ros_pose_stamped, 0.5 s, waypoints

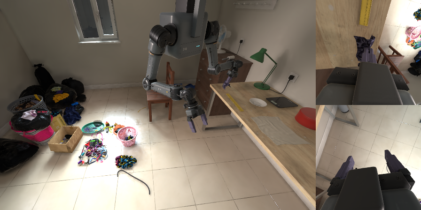R 445 -250 1013, 57 0 -82, 0 -100 0, 94. L 131 617 918, -12 -20 -97, -51 -83 24, 2. Base. Camera 762 -790 1607, -65 47 -60, 59 81 0
right_pose: {position: {x: 0.4451, y: -0.2495, z: 1.0128}, orientation: {x: -0.955, y: -0.001, z: -0.297, w: 0.001}}
right_gripper: {position: 0.0940}
left_pose: {position: {x: 0.1307, y: 0.6165, z: 0.9178}, orientation: {x: 0.955, y: -0.271, z: -0.032, w: 0.116}}
left_gripper: {position: 0.0018}
base: {forward: 0.0000, left: 0.0000, turn_left: 0.000}

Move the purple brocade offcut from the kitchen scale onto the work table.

right_pose: {position: {x: 0.4453, y: -0.2494, z: 1.0130}, orientation: {x: -0.955, y: -0.001, z: -0.297, w: 0.001}}
left_pose: {position: {x: 0.1189, y: 0.6143, z: 0.8733}, orientation: {x: 0.951, y: -0.272, z: -0.038, w: 0.141}}
left_gripper: {position: 0.0009}
base: {forward: 0.0002, left: 0.0001, turn_left: 0.000}
